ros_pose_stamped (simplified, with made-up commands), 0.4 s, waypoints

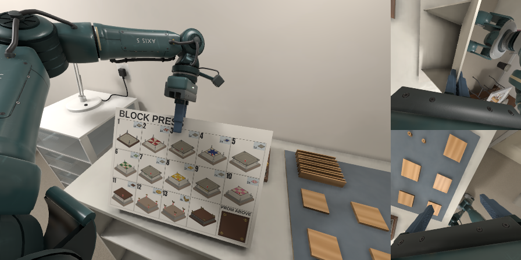R 400 -330 187, 0 -1 -100, -70 -71 0, 110. L 410 257 269, -48 -11 -87, -85 -19 50, 3. Base. Head 29 36. Camera 106 42 526, 71 39 -58, 48 -88 0
right_pose: {position: {x: 0.3997, y: -0.3298, z: 0.1873}, orientation: {x: 0.926, y: -0.379, z: 0.001, w: 0.003}}
right_gripper: {position: 0.1097}
left_pose: {position: {x: 0.4098, y: 0.2574, z: 0.2690}, orientation: {x: 0.756, y: -0.602, z: -0.161, w: 0.201}}
left_gripper: {position: 0.0027}
base: {forward: 0.0000, left: 0.0000, turn_left: 0.000}
head: {pan: 0.499, tilt: 0.621}

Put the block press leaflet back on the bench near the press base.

right_pose: {position: {x: 0.3998, y: -0.3297, z: 0.1873}, orientation: {x: 0.926, y: -0.379, z: 0.001, w: 0.003}}
left_pose: {position: {x: 0.4239, y: 0.2121, z: 0.2676}, orientation: {x: 0.755, y: -0.603, z: -0.161, w: 0.203}}
left_gripper: {position: 0.0003}
